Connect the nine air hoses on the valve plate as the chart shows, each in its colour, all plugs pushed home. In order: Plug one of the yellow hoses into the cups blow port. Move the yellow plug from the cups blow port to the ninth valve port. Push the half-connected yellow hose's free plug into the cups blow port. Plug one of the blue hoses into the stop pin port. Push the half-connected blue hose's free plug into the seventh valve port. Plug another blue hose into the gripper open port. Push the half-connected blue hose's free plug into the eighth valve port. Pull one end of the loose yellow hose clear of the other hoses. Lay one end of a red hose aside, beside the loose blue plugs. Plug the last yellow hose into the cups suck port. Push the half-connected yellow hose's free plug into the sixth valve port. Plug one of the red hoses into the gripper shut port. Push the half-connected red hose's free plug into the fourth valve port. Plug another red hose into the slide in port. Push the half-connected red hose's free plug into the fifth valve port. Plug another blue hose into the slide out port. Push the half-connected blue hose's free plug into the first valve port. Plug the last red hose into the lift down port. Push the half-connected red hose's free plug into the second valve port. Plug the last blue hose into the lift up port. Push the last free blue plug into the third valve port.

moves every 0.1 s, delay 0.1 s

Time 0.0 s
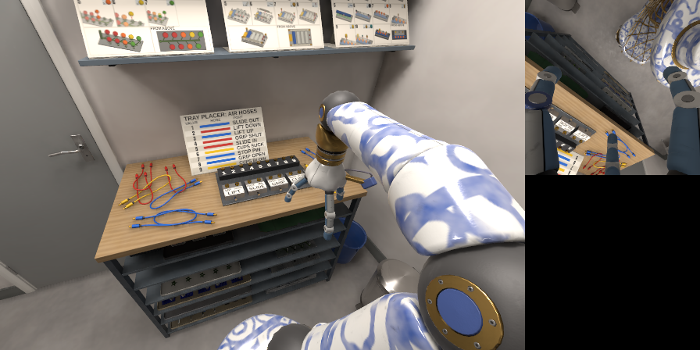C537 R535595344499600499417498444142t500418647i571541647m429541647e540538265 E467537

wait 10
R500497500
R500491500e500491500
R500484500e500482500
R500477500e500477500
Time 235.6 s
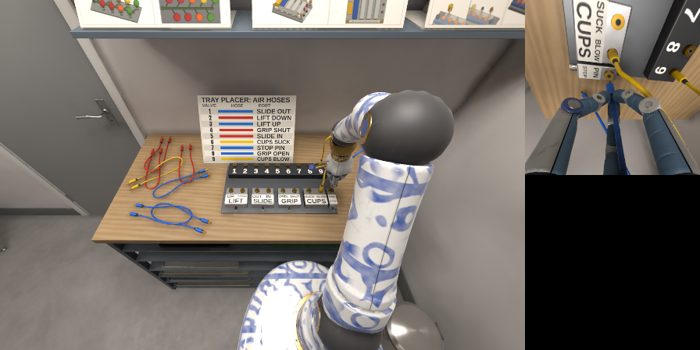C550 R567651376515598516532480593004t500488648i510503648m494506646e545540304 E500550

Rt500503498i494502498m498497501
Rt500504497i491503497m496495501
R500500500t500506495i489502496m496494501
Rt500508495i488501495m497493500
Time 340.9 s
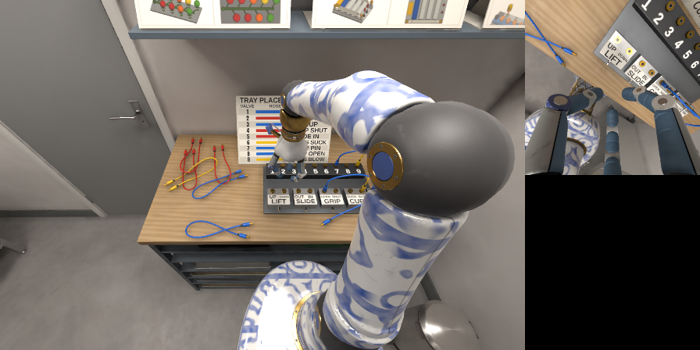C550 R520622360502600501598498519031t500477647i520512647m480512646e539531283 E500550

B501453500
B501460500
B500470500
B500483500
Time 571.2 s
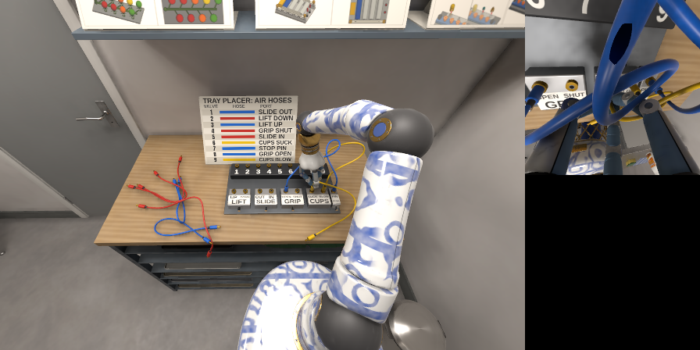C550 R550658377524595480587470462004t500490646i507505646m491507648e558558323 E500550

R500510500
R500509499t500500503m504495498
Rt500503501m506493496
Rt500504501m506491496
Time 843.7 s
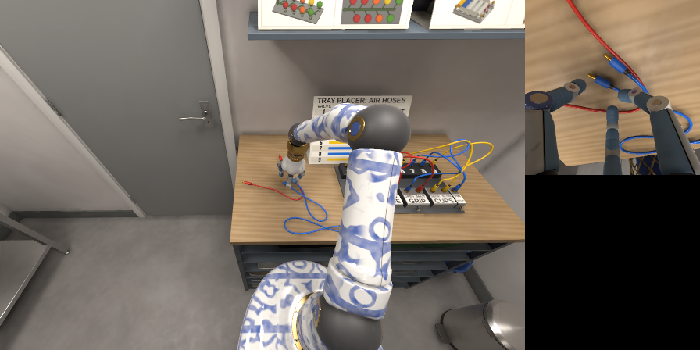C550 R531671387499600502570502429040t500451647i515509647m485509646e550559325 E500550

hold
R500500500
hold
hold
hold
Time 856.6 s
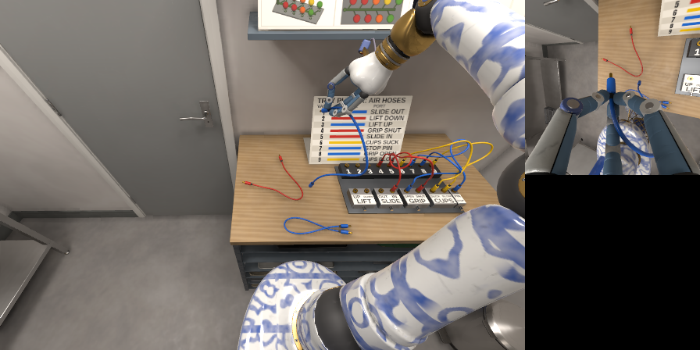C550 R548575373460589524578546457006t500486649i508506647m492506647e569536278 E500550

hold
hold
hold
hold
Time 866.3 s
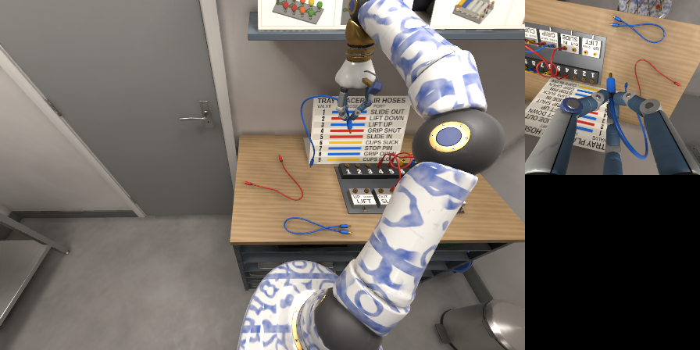C550 R559585379512599495406513532006t500486649i508506647m492506647e567549307 E500550

hold
hold
R493513506
R486527512
R483535514
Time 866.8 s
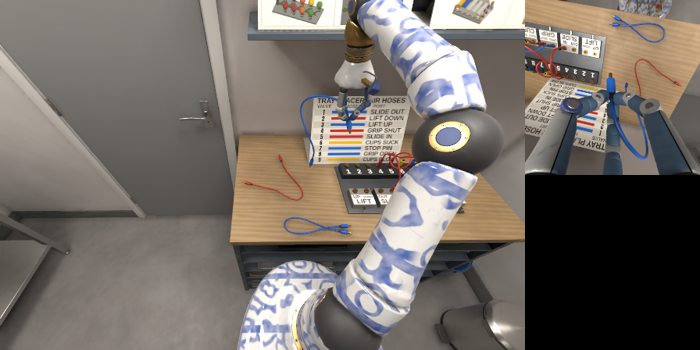C550 R557588381512599495406513532006t500486649i508506647m492506647e567550310 E500550

R487534511501500501500
R496535506502500501500e511507501
R506535502504500502500
R520528497506500503500
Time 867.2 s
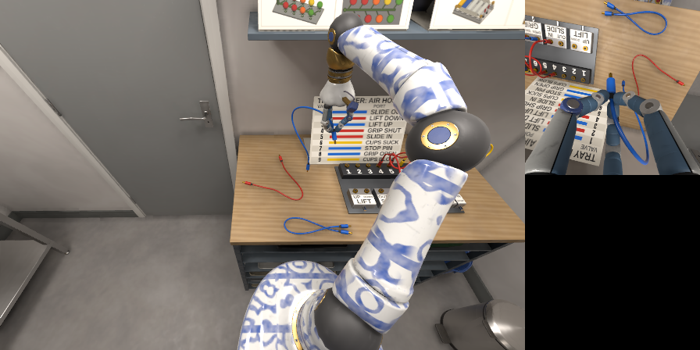C550 R553604385511599496406512532006t500486649i508506647m492506647e571552310 E500550

R531519492509500504500
R537514490511500505500
R540513489511501506500e528496462
R540513490510501505500e527501465
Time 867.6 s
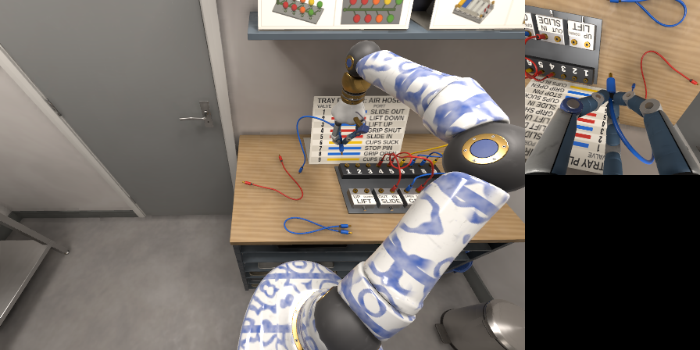C550 R566612382505599509406502533006t500486649i508506647m492506647e581550296 E500550

R539515490510500505500
R536518490510500505500
R534521490510501505500
R532523491509501504500
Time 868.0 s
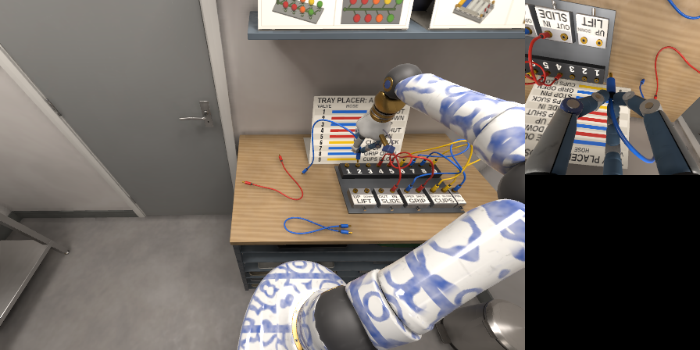C550 R582619378498597523406490534006t500486649i508506647m492506647e592552283 E500550

R530524492509500504500
R529524492509500504500
R529522491509500504500e523519476
R525518493507500504500
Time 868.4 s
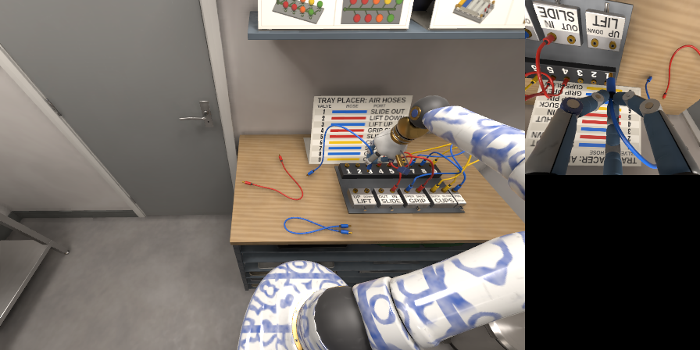C550 R594629375493593536407481532006t500486649i508506647m492506647e601558273 E500550

R519513496505500503500
R510507498
R503502499501501500500
hold
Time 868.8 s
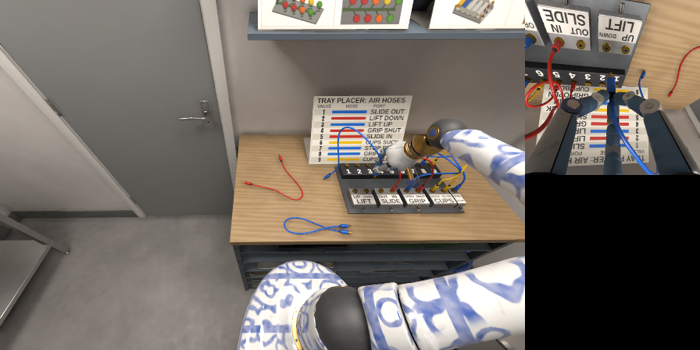C550 R601634373490590541408475531006t500486649i508506647m492506647e604562269 E500550

hold
hold
hold
hold
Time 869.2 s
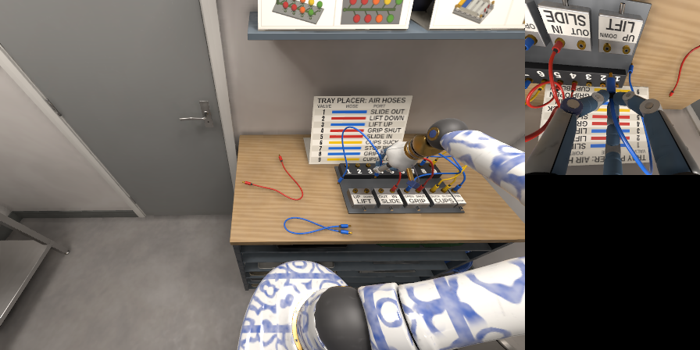C550 R601634373490590542408476531006t500486649i508506647m492506647e604562269 E500550

hold
hold
R502502500
R511513499
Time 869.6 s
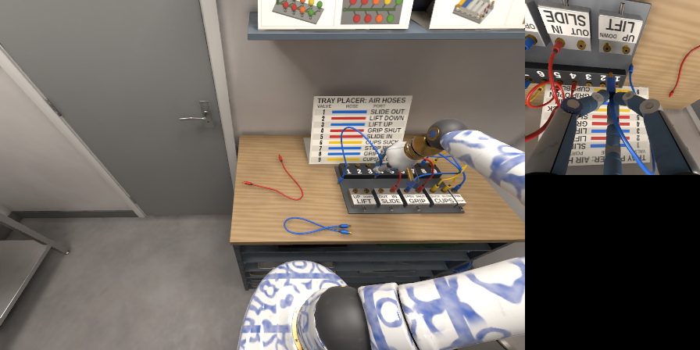C550 R601634373490590542408476531006t500486649i508506647m492506647e604562269 E500550

R522525499500500499500
R528530501
R528529504
R523523505
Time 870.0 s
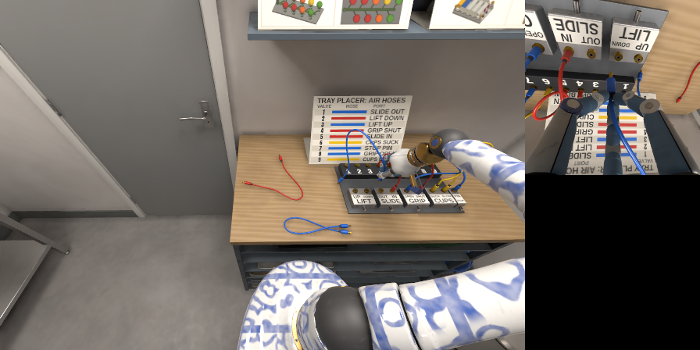C550 R610645374490591541408476531006t500486649i508506647m492506647e609570271 E500550

R517516504
R509508502
R503502501501500499500
hold
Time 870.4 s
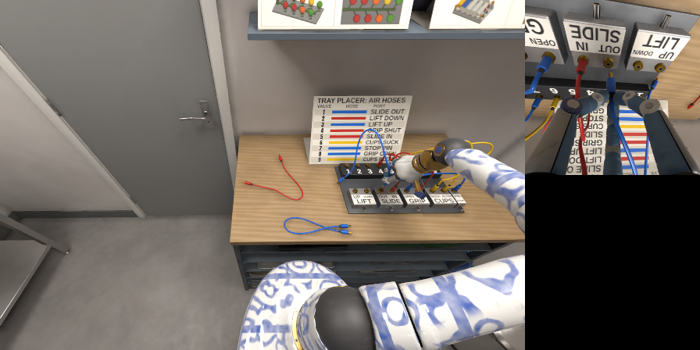C550 R616651375491591541408476531006t500486649i508505647m492506647e611573273 E500550

hold
hold
hold
hold
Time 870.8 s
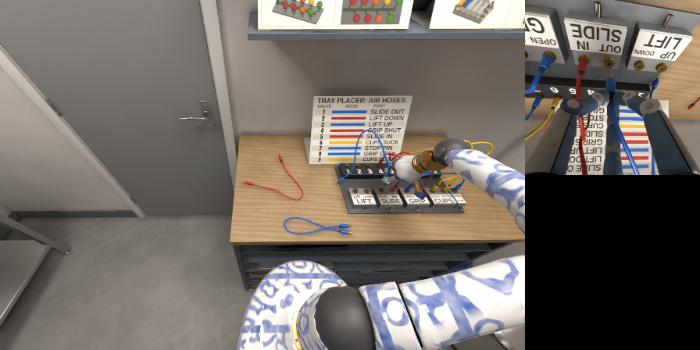C550 R616650375491590542408477531006t500486649i508506647m492506647e611573272 E500550

hold
R502506497
R503512495e504507497
R503510496e504507497
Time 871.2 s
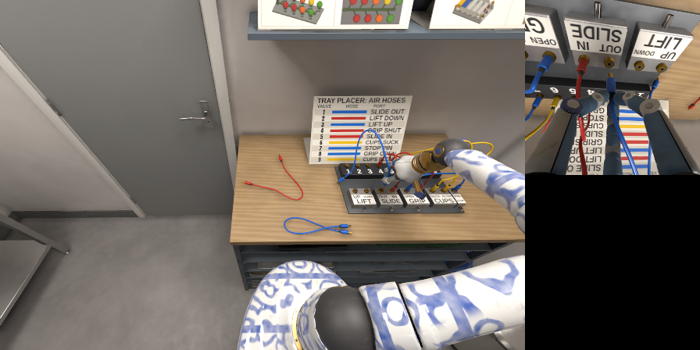C550 R617652374491590542408477531006t500486649i508506647m492506647e612574272 E500550

hold
hold
hold
hold
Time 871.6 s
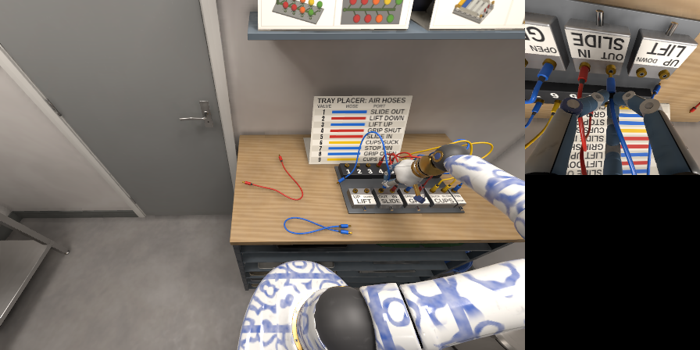C550 R617654374491590542408476531006t500486649i508506647m492506647e612575271 E500550

hold
R500501500
R500503501
R499505502
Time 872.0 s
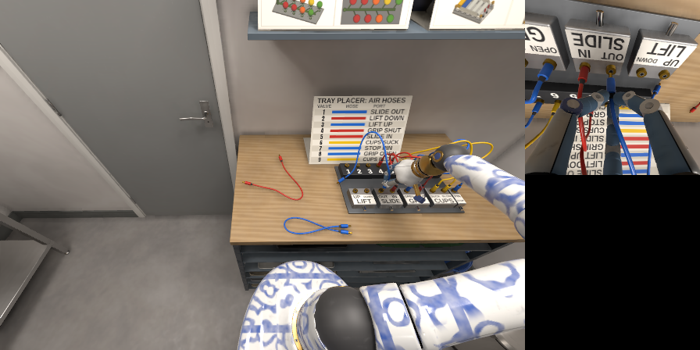C550 R617654374491590542408477531006t500486649i508506647m492505647e612575272 E500550

R499505503
R500505504
R500504505
R500504505
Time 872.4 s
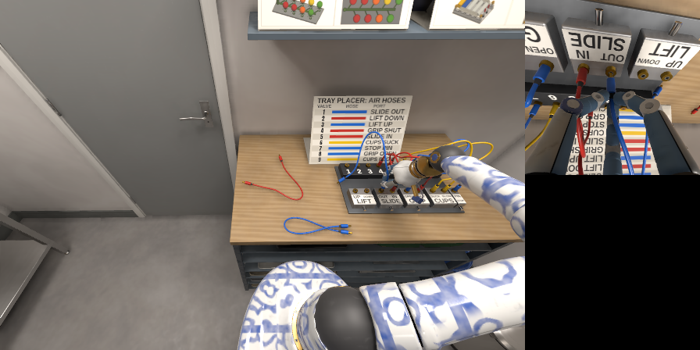C550 R617656375491590542408477531006t500486649i508506647m492505647e613577273 E500550

R500504503
R500503501
R500500500i499496500
R500499500i499495499
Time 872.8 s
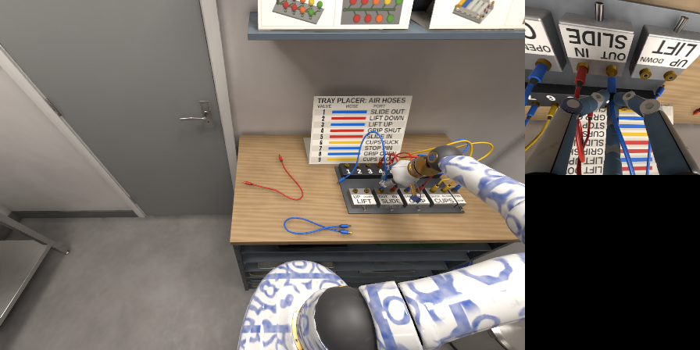C550 R617657377491590542408477531006t500487649i507506647m491506648e613577274 E500550

Ri498493499
Ri497492497
Ri497491496m502499499
Ri497491496
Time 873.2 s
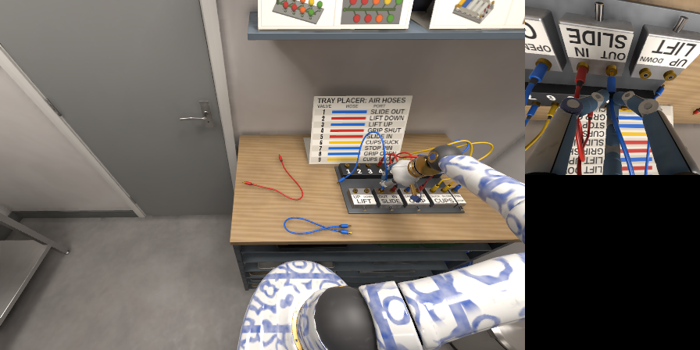C550 R617657376491590542408477531006t500486649i508505648m491505648e613577274 E500550

R500500500
hold
hold
hold
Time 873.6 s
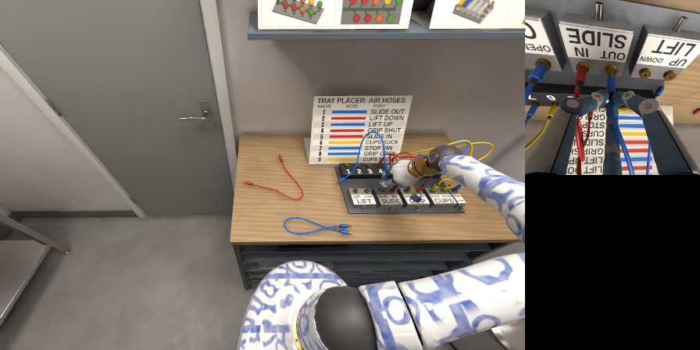C550 R617657376491590542408476531006t500486649i508505647m491505648e613577274 E500550

R500499500
hold
R500501500
R500502500
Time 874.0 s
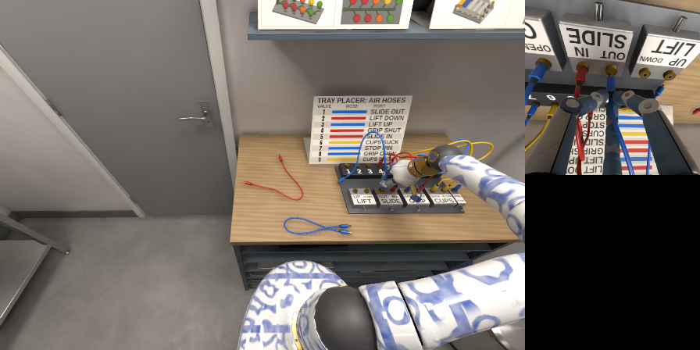C550 R617657376491590542408476531006t500485649i508504647m491504648e613577274 E500550

R500503500
hold
hold
R500503498i498500499
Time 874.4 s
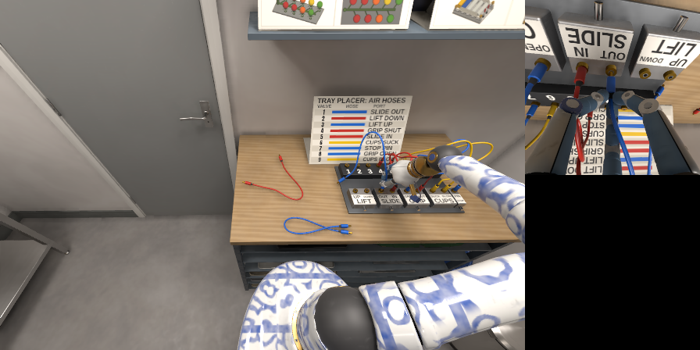C550 R617657377491590542408476531006t500485649i508504647m491505648e613577274 E500550

R500504495i497499498
R500506494
R500507495i496497497
R500509497i496495497
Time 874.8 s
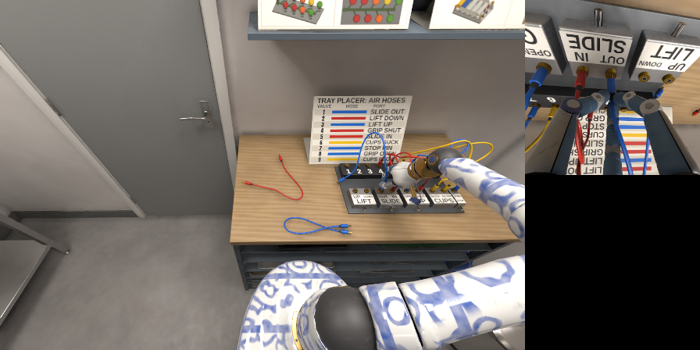C550 R617658375491590542408477531006t500487649i507506647m492505647e613577273 E500550

R500510498i495493496
R500511500
R500510501
Ri500495500
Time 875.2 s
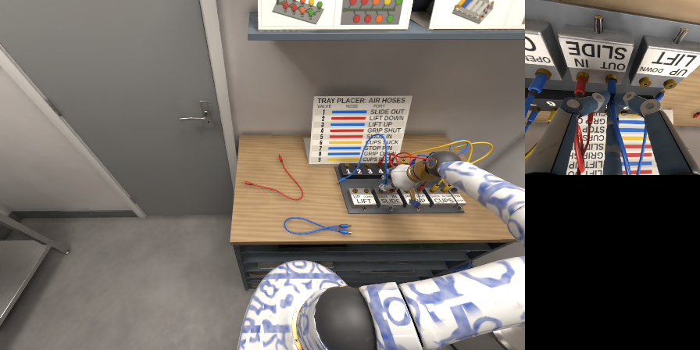C550 R617660375491590543408477531005t500488648i507507647m492505647e613578273 E500550

Ri500492500
R499506501i500491500
Ri499490499
Rt500501498i503499499m498500499
R500503500t500496498i509502498m493504499
R501500500t500490498i514505498m487507499
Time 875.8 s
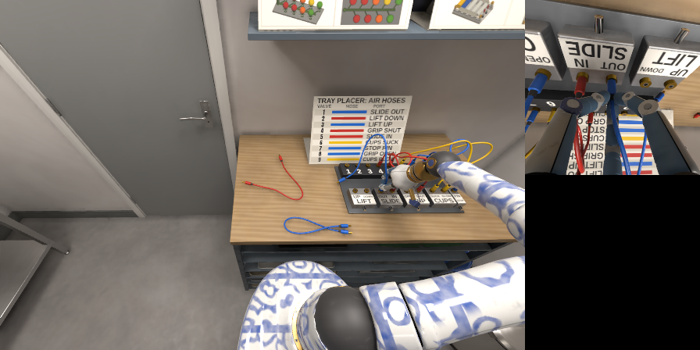C550 R617660375491590542408477531006t500487647i507507647m491505647e613578273 E500550

R500498500t500488499i515505499m489506500
Rt500492500i508504500m494503500
Rt500499501i501501501
Rm501500500
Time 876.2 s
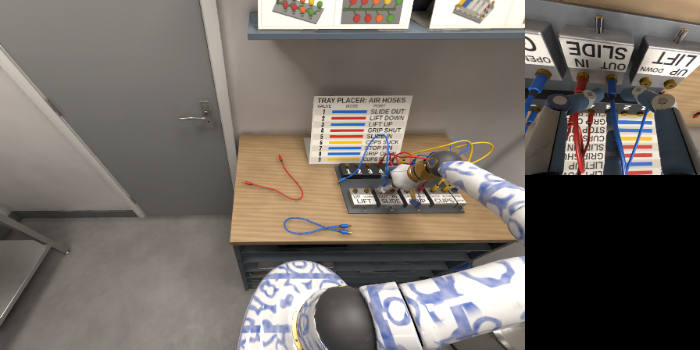C550 R617660374491590542408477531030t500477646i521511646m481511646e613577273 E500550

R500499500
Rt500501500i498499500
hold
Ri499500500
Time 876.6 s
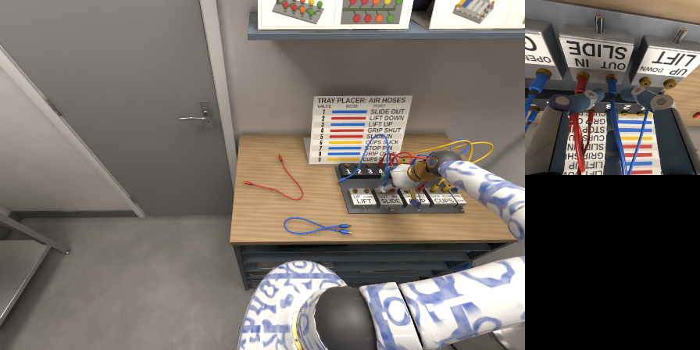C550 R617660374491590542408476531027t500478647i519510647m482510646e613577273 E500550

R500493500
R500481500
R500471500
R500468499
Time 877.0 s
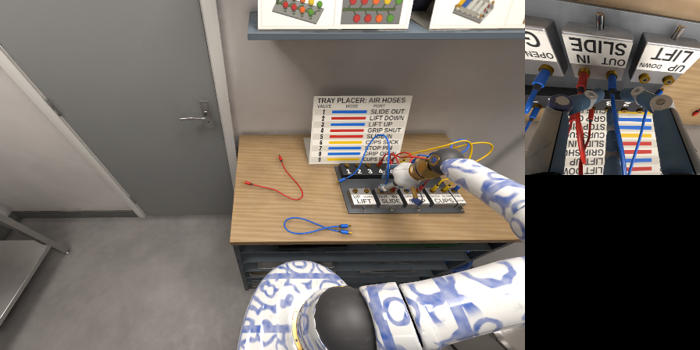C550 R617655374491590542408477531026t500479647i518511647m482511646e612574272 E500550

R500471500501500500500
R499478500e497494495
R499487500e499498497
R500494500e500499499
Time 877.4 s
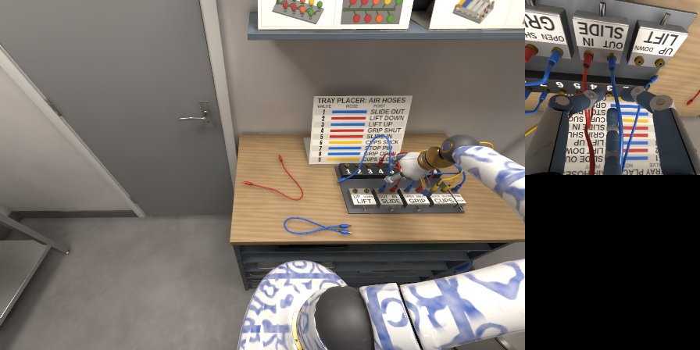C550 R617644374491590543408477531026t500479647i518511647m482511646e610571270 E500550

R500498500
hold
hold
hold
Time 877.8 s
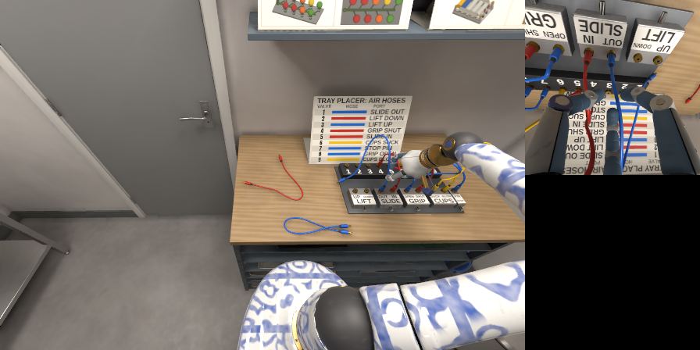C550 R617643374491590543408476531026t500479647i518511647m482511646e610571270 E500550

R498485492497506502500t500498500i502501500m498501500
R496472484493514505500
R491474485490522507500
R488486491488527509500
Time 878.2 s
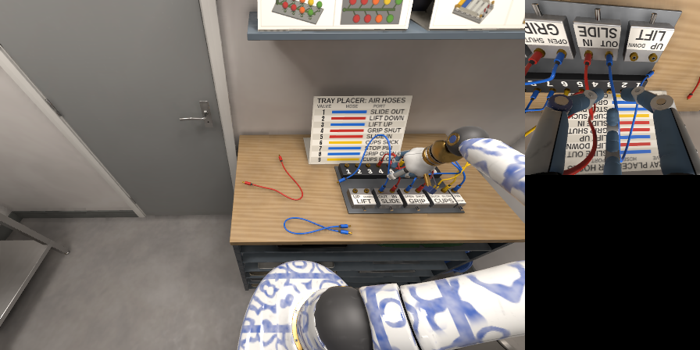C550 R616636370493592539414475544030t500477647i520511647m480511646e605563269 E500550

R486494496487529508500e483483520
R486496497486530507500
R486498498487531506500
R486499500488531505500
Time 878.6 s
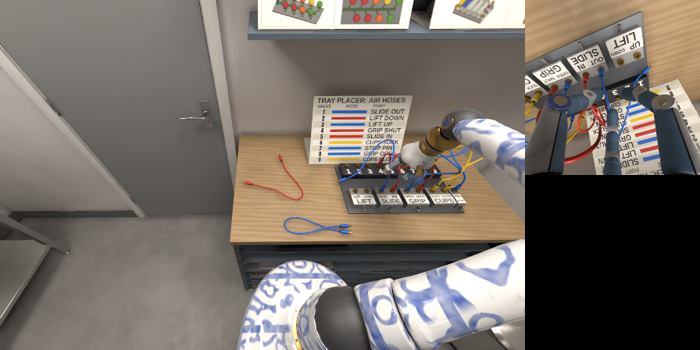C550 R610633368495597523444478580031t500477647i520512647m480512646e597556278 E500550

R486500501489532503500
R485501501490532502500
R485502501492533502500e487494517
R485502501494533502500e488496514
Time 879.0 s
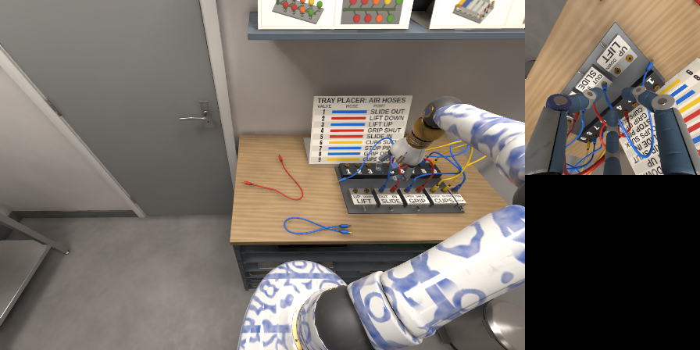C550 R604633369498599510488490599031t500477647i520512647m480512646e590552286 E500550

R485503502495533501500e487496514
R484504504496533500500e487495514
R483505504497534500500e487495512
R483506503498534500500e487495510
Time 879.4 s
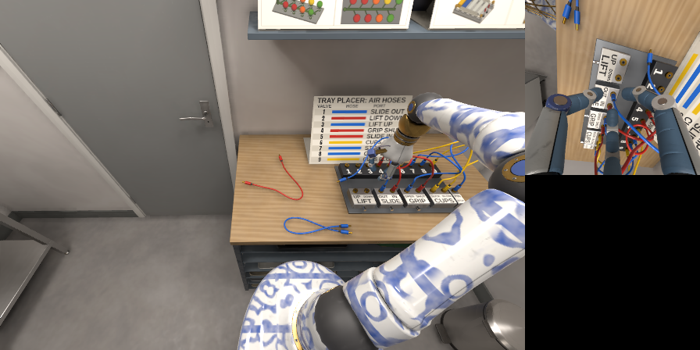C550 R598635371500600503536497593031t500477647i520512647m480512646e585550292 E500550

R483506503499533500500
R483507505500533500500
R484509506500534500500
R484510506500534501500
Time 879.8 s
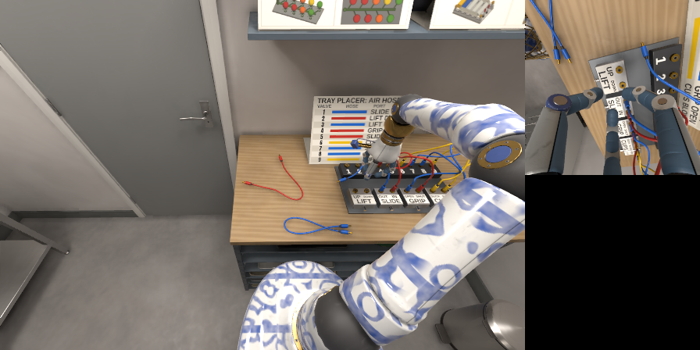C550 R592638373501600502576498565031t500477647i520512647m480512646e579548296 E500550

R484512507501534500500
R485515507501534500500e492501511
R485518508500534500500e494504513
R486521509500533500500e494506515
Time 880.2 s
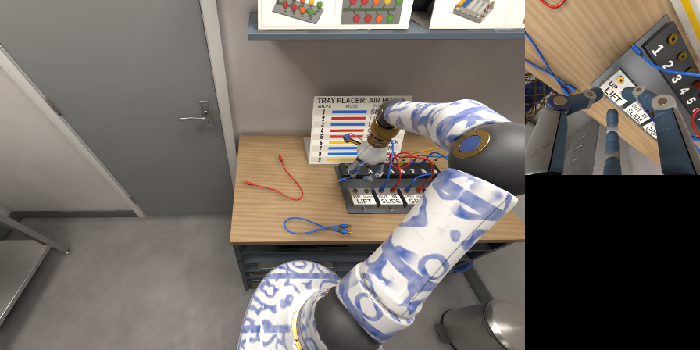C550 R586644376502600501598498520031t500477647i520512647m480512646e576549301 E500550

R486525511500533500500
R487528512501533500500
R489526510501527500500
R492520507501519500500
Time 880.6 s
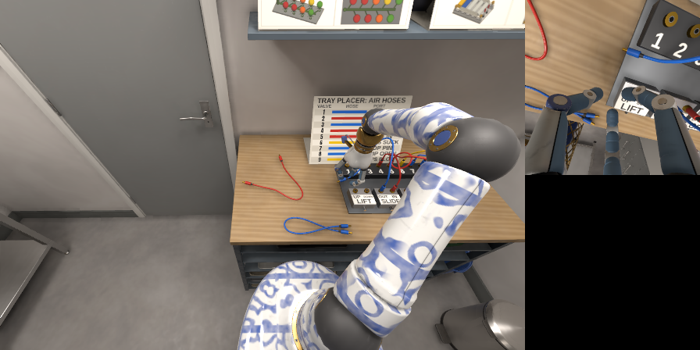C550 R581655380502600500596498473031t500477647i520512647m480512646e573553309 E500550

R496511503500510500500
R499504501
R500500500
hold
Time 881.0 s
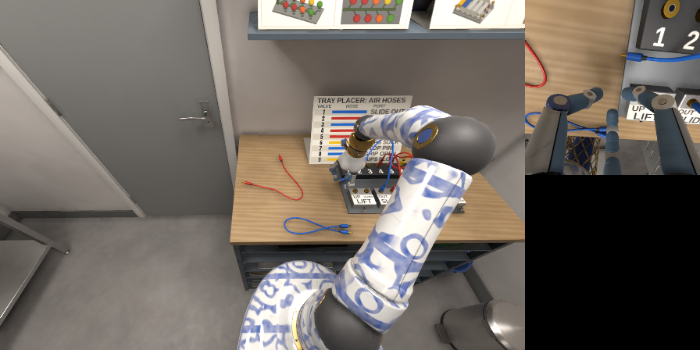C550 R580659381502600500592498460031t500477647i520512647m480512646e572554312 E500550

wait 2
Rt500488500i496498500m504498500
hold
Ri497498500
hold
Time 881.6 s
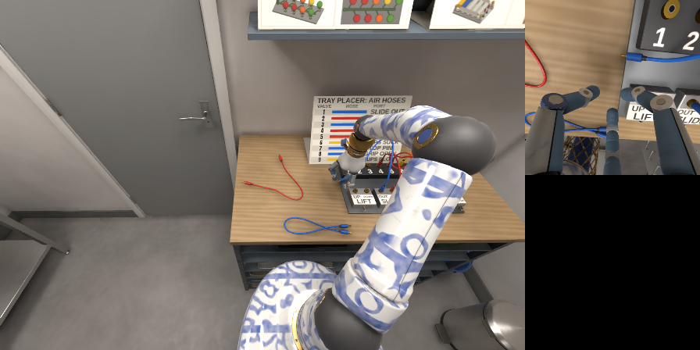C550 R580659381502600500592498461033t500466647i517510647m483510646e572554311 E500550

hold
hold
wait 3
R503501505500491498500
R506502511500481496500
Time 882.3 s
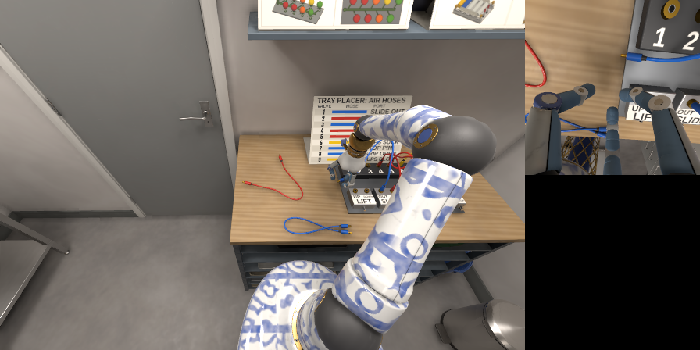C550 R580659382503600500594497465033t500465647i517510647m484510646e572555312 E500550

R507503514500477495500
R507503514500477495500
R508504514499476495500e506512508
R511505516499477495500
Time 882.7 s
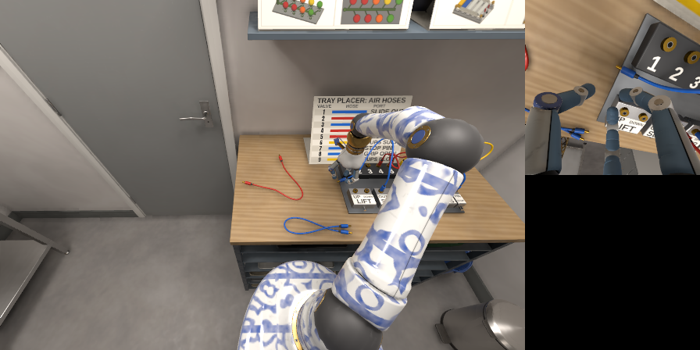C550 R583660389510600501600490499033t500465647i517509647m484510646e574559316 E500550

R516507518500477495500
R517508517501478495500
R511505511501486497500
R504502504
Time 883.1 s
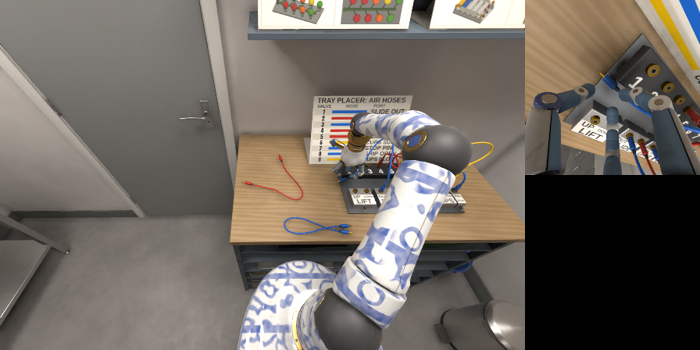C550 R589663395514599504595485527033t500465647i517509647m484510646e576564319 E500550

hold
hold
R513499502500502501500
R526500503500503502500
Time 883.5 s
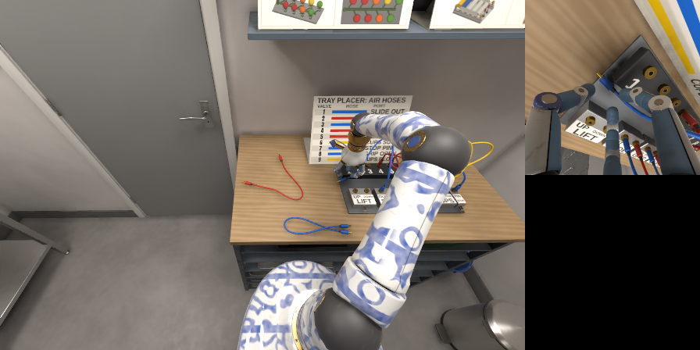C550 R591663396514599505595485527033t500465647i517509647m484510646e577565319 E500550

R530506503500502502500
R526512504500501501500
R515509503
R506504501500501500500
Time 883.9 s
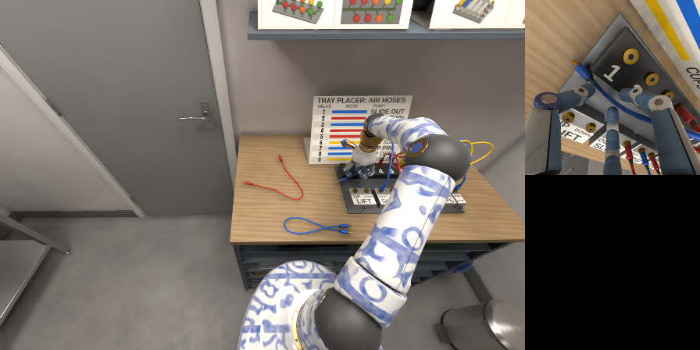C550 R601667397512599504596487525033t500465647i517509647m484510646e581571320 E500550

hold
hold
Ri496498501m504498501
hold
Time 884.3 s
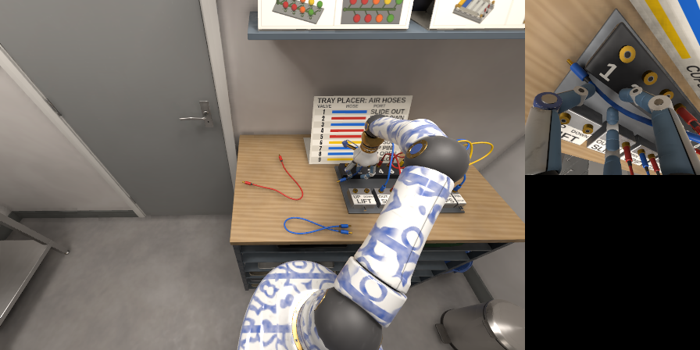C550 R601667397512599504596487524033t500465647i516509647m484509647e581571321 E500550

hold
Ri496498500m504498500
Ri496498500m503498500
Ri496498500m504497500
